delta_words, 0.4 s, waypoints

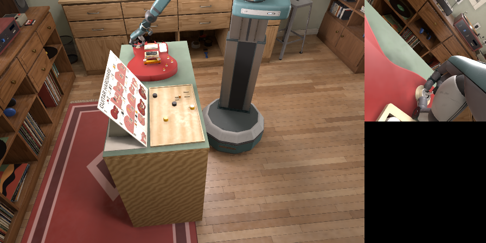R -321 826 1508, -1 99 10, -100 0 -4, 8, tips 17 30 106, 18 61 107, 6 44 73. Base. Camera 1728, -2 72 69, 100 2 0

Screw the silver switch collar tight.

R right 1 down 1 near 2 tipnear 6 cw 8 close 8t502517493i503485492m500500496 B500500500
